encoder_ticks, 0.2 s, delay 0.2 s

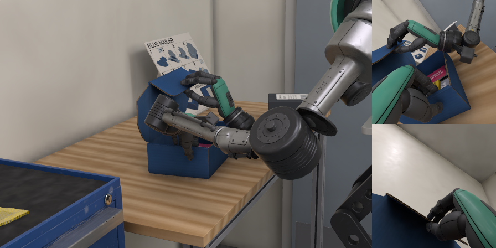R joints 35 19 -72 77 -109 -75 132, 541 1 203, 98 15 15, -15 -3 99, 3, tips 15 38 125, 21 56 126, 4 56 127, -13 55 122, -27 55 109. L joints 26 41 -32 91 100 -59 -67, 470 112 70, 9 -39 -92, -21 89 -40, 9, tips 15 -31 125, 21 -54 126, 3 -56 126, -13 -59 123, -28 -62 109. Torso joints 350. Base. Camera -140 1225 484, 47 -84 -26, -88 -48 -3
2442,2262,1234,2927,806,1199,3551,3,15,38,125,21,56,126,4,56,127,-13,55,122,-27,55,109,2340,2514,1688,3088,3182,1376,1289,9,15,-31,125,21,-54,126,3,-56,126,-13,-59,123,-28,-62,109,350,0,0,2048

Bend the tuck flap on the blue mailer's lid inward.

2414,2309,1256,3051,868,1264,3470,17,15,30,125,21,66,125,5,66,125,-13,67,121,-28,66,109,2352,2524,1694,3109,3184,1364,1314,26,15,-22,123,21,-67,125,3,-67,125,-13,-68,122,-28,-72,109,350,0,0,2048
